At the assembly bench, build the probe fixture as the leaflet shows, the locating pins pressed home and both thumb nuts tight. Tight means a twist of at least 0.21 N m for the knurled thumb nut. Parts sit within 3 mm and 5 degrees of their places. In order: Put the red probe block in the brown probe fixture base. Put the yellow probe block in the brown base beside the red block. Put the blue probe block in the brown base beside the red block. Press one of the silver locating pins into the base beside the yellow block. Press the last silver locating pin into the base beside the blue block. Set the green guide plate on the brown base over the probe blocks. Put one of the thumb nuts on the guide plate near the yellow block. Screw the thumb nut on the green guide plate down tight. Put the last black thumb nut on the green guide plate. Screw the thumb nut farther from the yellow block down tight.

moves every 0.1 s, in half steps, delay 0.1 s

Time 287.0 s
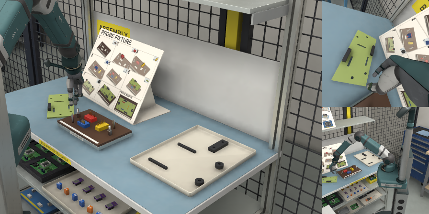C525 R420675634492594467521534591012t515527624i515566626m506543574e407555561

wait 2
R506508497500502500500
R511516492
R511528492500502500500
R507534495
R504532497
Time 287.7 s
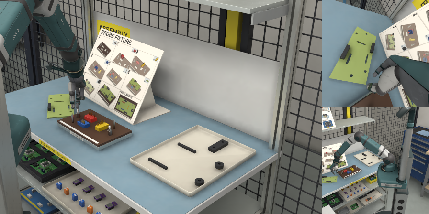C525 R422679632492594467523534591013t515527624i515566626m506543574e408557561

R502524498
R497512496
R491504495
R483502490500498500500
R473502483500496500500
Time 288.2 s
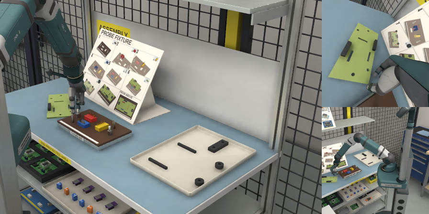C525 R421683632492594467523534591013t515527624i515566625m506543574e409560563

R462502477500494500500
R452502474500492500500
R444502475498490500500
R440502478498488500500
R437502480498488500500i501499500
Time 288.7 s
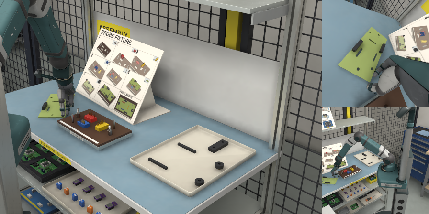C525 R411683626494594467517534593013t515527624i515567626m506543575e404556562

R435502485498488500500
R434502491500486500500
R435502497500486500500
R434502503500486500500
R434500507498488500500i500501500
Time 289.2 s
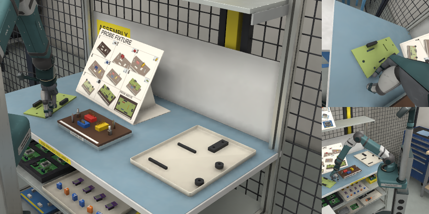C525 R396683624498594466506534594012t515527624i516565625m506543574e396553561

R435500513498488500500i500502500
R438500517500488500500
R441502522500488500500i500503500
R441500526500488500500i500504501
R444500530500490500500i499504501
